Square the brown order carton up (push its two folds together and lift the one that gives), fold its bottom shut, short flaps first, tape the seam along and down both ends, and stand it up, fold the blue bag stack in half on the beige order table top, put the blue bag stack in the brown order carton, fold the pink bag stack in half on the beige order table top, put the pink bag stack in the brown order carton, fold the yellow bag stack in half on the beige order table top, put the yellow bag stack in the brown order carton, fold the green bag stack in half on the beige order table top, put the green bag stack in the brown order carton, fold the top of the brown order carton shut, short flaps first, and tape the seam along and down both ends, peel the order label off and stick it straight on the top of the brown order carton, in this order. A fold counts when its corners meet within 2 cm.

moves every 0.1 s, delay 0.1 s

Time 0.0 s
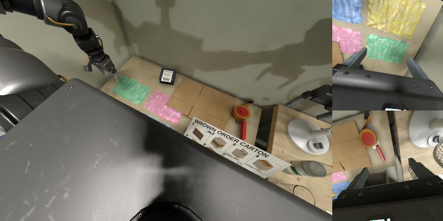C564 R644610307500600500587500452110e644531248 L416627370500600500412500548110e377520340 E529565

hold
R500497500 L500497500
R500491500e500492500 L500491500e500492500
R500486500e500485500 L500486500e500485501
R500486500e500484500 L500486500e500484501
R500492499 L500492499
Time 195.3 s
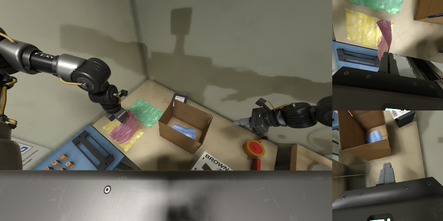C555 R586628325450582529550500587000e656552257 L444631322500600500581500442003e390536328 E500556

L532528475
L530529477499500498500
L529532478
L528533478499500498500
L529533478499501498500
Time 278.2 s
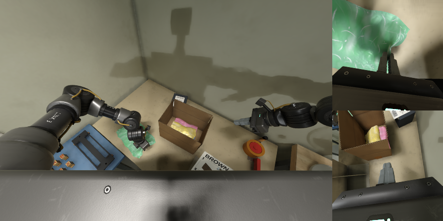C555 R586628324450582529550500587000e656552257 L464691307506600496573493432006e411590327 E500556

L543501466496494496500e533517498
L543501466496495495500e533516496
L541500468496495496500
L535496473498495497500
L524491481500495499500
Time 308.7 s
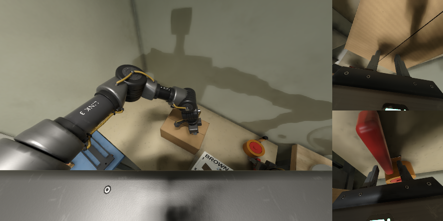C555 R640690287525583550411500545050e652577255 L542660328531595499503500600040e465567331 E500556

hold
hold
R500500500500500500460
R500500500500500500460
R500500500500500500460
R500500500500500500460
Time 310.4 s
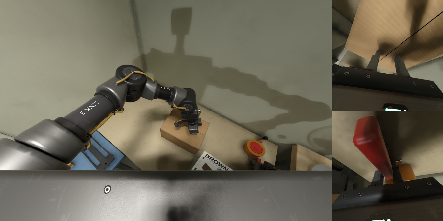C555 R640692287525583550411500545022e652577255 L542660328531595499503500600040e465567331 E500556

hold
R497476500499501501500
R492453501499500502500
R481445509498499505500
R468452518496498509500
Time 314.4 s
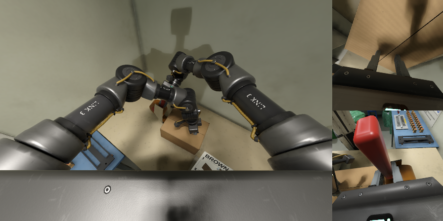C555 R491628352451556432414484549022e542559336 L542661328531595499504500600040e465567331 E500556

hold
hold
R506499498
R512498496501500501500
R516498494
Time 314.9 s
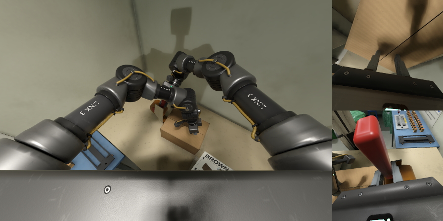C555 R493628351452556433414484549022e545558337 L542660328532595499504500600040e465567330 E500556

R514498493
R510498494e518497503
R506495496e510493502
R504486497
R503479497
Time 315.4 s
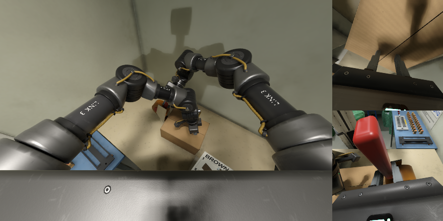C555 R496626349450555434415480548022e554557338 L543661328532595499504500600040e465567330 E500556

R503475497
R503475497e507480501
R503479497
R503484497
R503488497
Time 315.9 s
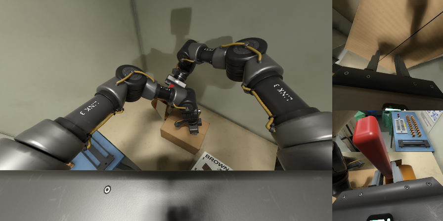C555 R496615349450556434415481548022e559549339 L542660328532595499504500600040e465567330 E500556

R504491497
R506495496500500499500
R510497494500500501500
R509499495500500501500
hold
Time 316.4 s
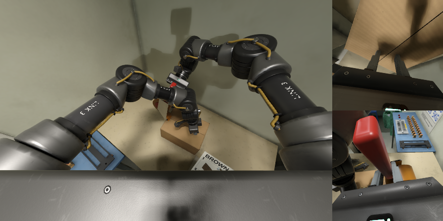C555 R499612347450556433414482548022e564548339 L542660328532595499504500600040e465567331 E500556

R500500500
hold
L498503499500499500500
L496498497500497498500
R500500500 L492493495501494496500
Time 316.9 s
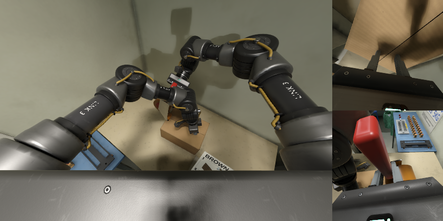C555 R499612347451556433414482548022e563548339 L542660327533595500502500600040e463567331 E500556

L482489492502490492500
L471489489502486488500
R499500500 L462493489502485487500
L459498492502485486500e436519503
L463503495503485486500
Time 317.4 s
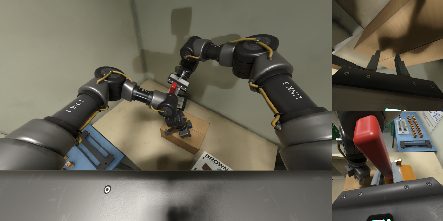C555 R499612347451556433414483548022e564548339 L528656323549586512480497598040e439573335 E500556

L470508498503485486500
L480513499502485487500
R503500498501500501500 L489514500502487488500
R517501490502500504500 L495510500502492493500
R533502482504500508500e567514492 L497508500501497498500
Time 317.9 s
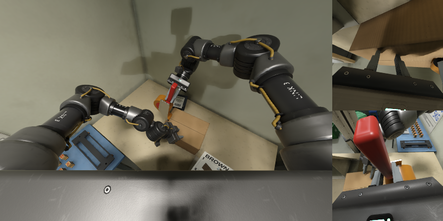C555 R502612346450556434414480548022e570549339 L519660322561574529458500591040e418590328 E500556

R545502478505501510500
R546502477505500510500
R543503477505500509500
R541503476505500509500
R541504476504500509500
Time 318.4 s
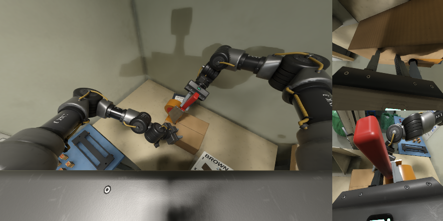C555 R523613334440553440420461545022e606557328 L518660322562573529457500591040e416590327 E500556

R543504477504500509500
R544505477505500509500
R542505477505500508500
R541506477505499508500
R541507477504499509500
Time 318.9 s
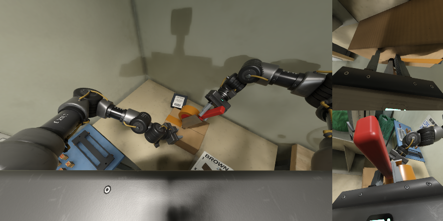C555 R544616322432548444427445541022e629560311 L518660322562573529457500591040e415590328 E500556

R541507477504500509500
R541507477505500508500
R541507477504500507500
R541507477504499507500
R541506477503500506500e518491472
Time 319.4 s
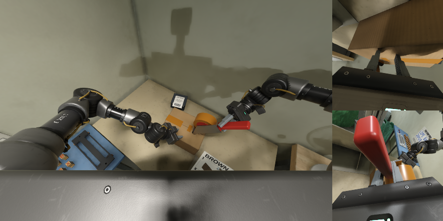C555 R565620310425541448437431536022e643559293 L518660323562573529457500591040e416590328 E500556

R541506478503500506500
R534506482503500506500
R525506487504499506500
R520505489504499506500
R519504491504500506500
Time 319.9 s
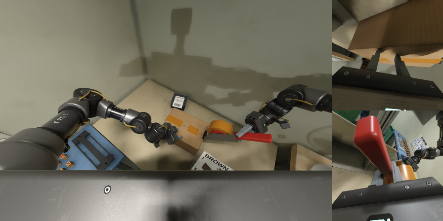C555 R582623300422537450444423531022e648557284 L518660322562573529457500591040e415590327 E500556

R513507494502500504500
R506510497
R498511502
R493510505
R492511506
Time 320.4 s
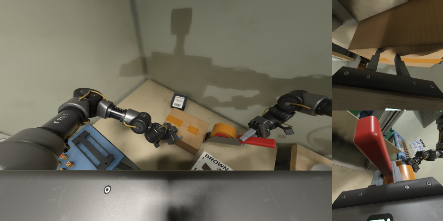C555 R584628299421535450446421530022e648559285 L518660322562573529457500590040e415590327 E500556

R494513504
R496515504
R497517503
R497519503
R495517503501500502500
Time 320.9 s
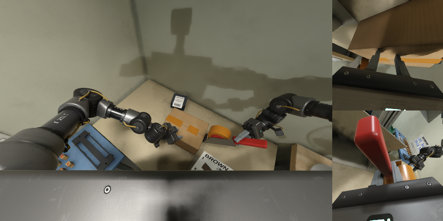C555 R583637300421536450445423531022e645564289 L518660323562573529457500590040e415590328 E500556

R489504507498500497500
R482490511495500491500
R483486510495500491500
R488489507497500495500
R490491506497500496500
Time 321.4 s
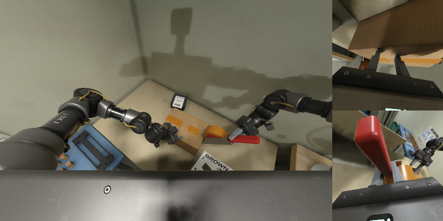C555 R578635303428544447433435537022e643563292 L518660322562573529457500590040e416590327 E500556

R490490506496500495500
R492493505498500496500
hold
R499499501501500502500
hold
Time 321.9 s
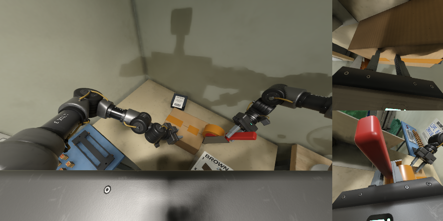C555 R575633305431547445429442540022e642562294 L518660323562573529457500590040e416590328 E500556

R500495500
R505478496500500502500
R508460492500501501500
R503448495499501499500
R492447502498500498500e505478492
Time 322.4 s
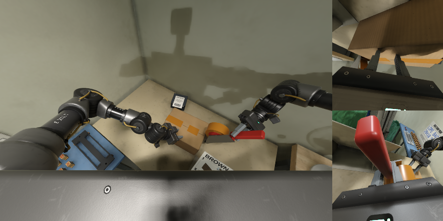C555 R577620302430547446429442541022e647556287 L518660323562573529457500590040e415590328 E500556

R477456514497499497500e494482511
R464469523497500496500
R455482529497500496500
R452490529497500496500
R451494529496500495500
